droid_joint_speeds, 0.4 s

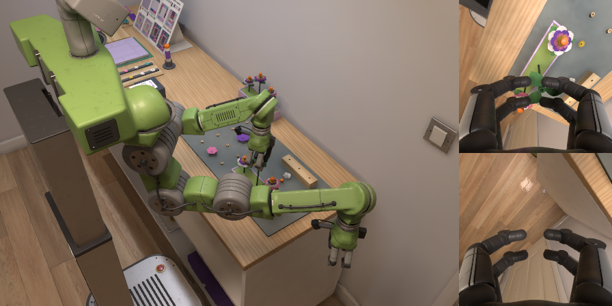R joints 44 11 71 25 129 136 41, 444 -554 165, 0 0 -100, 72 69 0, 24, tips 19 -20 130, 18 20 131, -18 20 130, -18 -20 130. L joints -41 19 56 38 119 149 10, 474 -150 186, 0 0 -100, 87 49 0, 13, tips 18 16 130, 18 -14 130, -18 -15 131, -18 14 131. Torso joints 751. Base. Camera -178 -898 1180, 42 59 -69, 82 -57 0

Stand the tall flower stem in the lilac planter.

[0.00, 0.00, 0.00, 0.00, 0.00, 0.00, 0.00, 0.81, 0.000, 0.000, 0.000, 0.000, 0.000, 0.000, 0.000, 0.000, 0.000, 0.000, 0.000, 0.000, 0.00, -0.01, -0.07, 0.05, 0.04, -0.05, 0.06, 0.92, 0.000, 0.000, 0.000, 0.000, 0.000, 0.000, 0.000, 0.000, 0.000, 0.000, 0.000, 0.000, 0.000, 0.000, 0.000, 0.000]
